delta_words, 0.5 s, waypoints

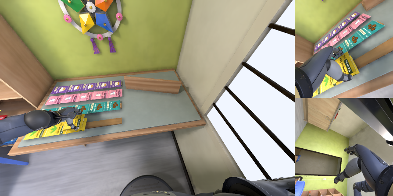R -194 630 -163, -100 1 -5, 4 -33 -94, 96, tips 15 -12 123, 21 106 124, 4 106 125, -13 107 122, -28 104 102. L -389 534 308, 4 100 1, 16 1 -99, 77, tips 16 -3 124, 21 -94 125, 4 -94 125, -13 -95 121, -27 -88 110. Base. Head -7 48. Camera 604, 0 74 67, 100 0 0

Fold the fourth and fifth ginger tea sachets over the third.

R right 0t500500500i500500500m500500500r500500500l500500500 L left 7 down 30 near 1 tipaway 0 close 15t501482500i500509501m500504500r500503501l499497499 B500500500
